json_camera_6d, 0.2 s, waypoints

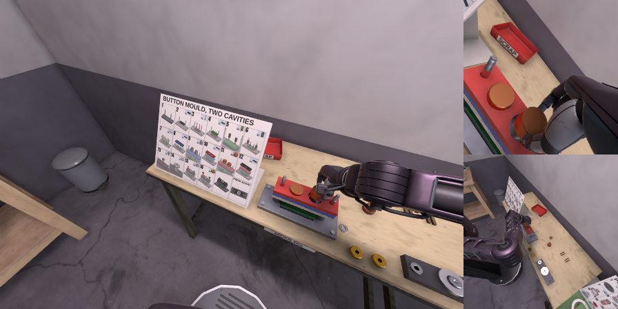R 248 99 473, 0 69 72, 15 -71 69, 22, tips 13 15 104, 12 61 105, 5 38 53, -8 35 47, -18 34 43. Base. Camera 558, 0 -69 -72
{"arm": {"position": [0.248, 0.099, 0.473], "rotation": [-0.989, -0.107, 0.103, 0.149, -0.712, 0.686], "gripper": 0.022, "thumb": [0.013, 0.015, 0.104], "index": [0.012, 0.061, 0.105], "middle": [0.005, 0.038, 0.053], "ring": [-0.008, 0.035, 0.047], "little": [-0.018, 0.034, 0.043]}, "base": [0.000, 0.000, 0.000]}

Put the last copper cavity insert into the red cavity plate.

{"arm": {"position": [0.248, 0.103, 0.479], "rotation": [-0.989, -0.110, 0.103, 0.151, -0.712, 0.686], "gripper": 0.008, "thumb": [0.013, 0.031, 0.101], "index": [0.014, 0.046, 0.102], "middle": [0.005, 0.038, 0.053], "ring": [-0.008, 0.035, 0.047], "little": [-0.018, 0.035, 0.042]}, "base": [0.000, 0.000, 0.000]}
